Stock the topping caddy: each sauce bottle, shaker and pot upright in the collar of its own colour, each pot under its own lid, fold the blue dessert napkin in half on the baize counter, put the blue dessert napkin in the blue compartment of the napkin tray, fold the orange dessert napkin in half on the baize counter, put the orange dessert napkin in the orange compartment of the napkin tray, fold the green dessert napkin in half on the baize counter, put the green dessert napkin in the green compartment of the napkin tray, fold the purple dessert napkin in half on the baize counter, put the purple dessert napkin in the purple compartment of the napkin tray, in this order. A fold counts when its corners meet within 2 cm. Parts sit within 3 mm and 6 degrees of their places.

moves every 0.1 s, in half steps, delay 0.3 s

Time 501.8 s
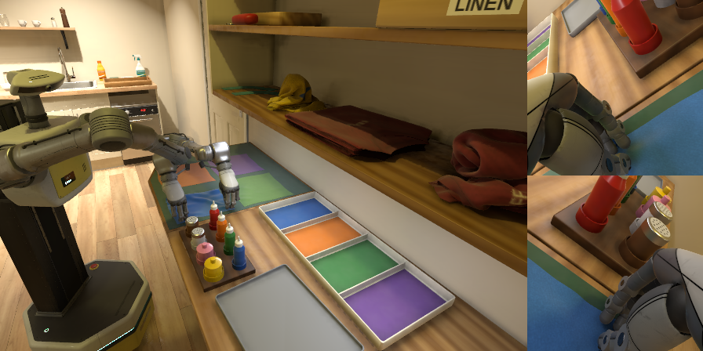C527 R421673489499600499549500413007t516538635i526561635m507562635r489544571e393569446 L465673513500600499450501587004t517459634i525439635m507438635r489457572e391638595

R498488500500500498500 L496486502500502500500t500502500
R494480504t500499500 L494478504t500501500i500499500
R492476506 L490474505
R494482504 Li499500499
R496492502 L496494500
hold
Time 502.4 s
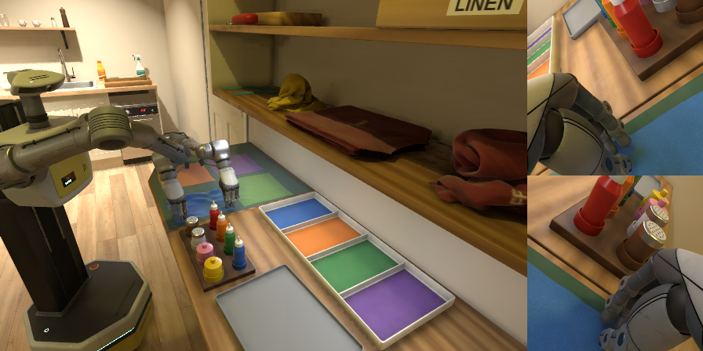C527 R420670489500600499549499413005t517540634i526562635m507562635r489544571e392567446 L464670514500600499451501587006t517461634i526438636m507438635r489457572e391636596

hold
hold
hold
R493492508t499496500i500504500m500504500 L490492507t499504500i500496500m500495500
R487486517500502500500t499493500i500508500m500508500 L485488515t499508500i500492500m500492500
R482486525t498490500i500510500m500510500 L481488523t498510500i500490500m500489500
